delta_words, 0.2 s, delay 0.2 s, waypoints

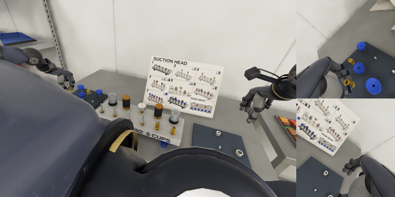R 383 282 371, 0 100 0, 33 0 95, 52, tips 15 13 124, 24 80 126, 6 80 126, -10 40 66, -21 39 60. L -414 401 653, 0 100 0, -48 0 -88, 8, tips 16 -36 124, 24 -59 126, 6 -59 126, -10 -41 57, -22 -41 52. Base. Camera 489, 5 55 83, 100 -8 0

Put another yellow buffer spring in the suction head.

R near 1 open 1t500500500i500501500m500500500r500500499l500500499 L right 80 up 29 near 39 ccw 6 close 8t501490497i499505498m500506498r500498499l500500500 B500500500
